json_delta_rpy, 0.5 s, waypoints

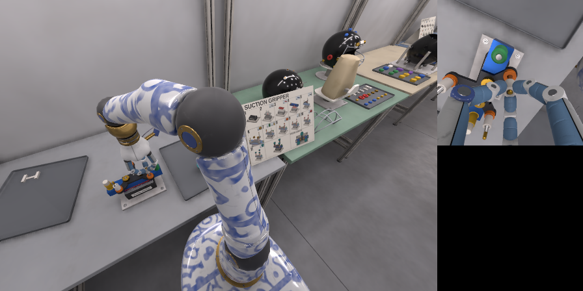R 447 169 160, 0 0 -100, -100 9 0, 10, tips 0 -13 145, 11 6 145, -11 7 145. Base. Head -30 47. Camera 9 111 657, 59 -34 -73, -50 -87 0

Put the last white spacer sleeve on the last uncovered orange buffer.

{"arm": {"position": {"x": 0.0, "y": 0.2, "z": -9.9}, "grip": 0.00, "thumb": {"thumb_x": 0.0, "thumb_y": 5.4, "thumb_z": -2.4}, "index": {"index_x": -5.0, "index_y": -4.0, "index_z": -2.0}, "middle": {"middle_x": 6.7, "middle_y": -5.6, "middle_z": -4.5}}}
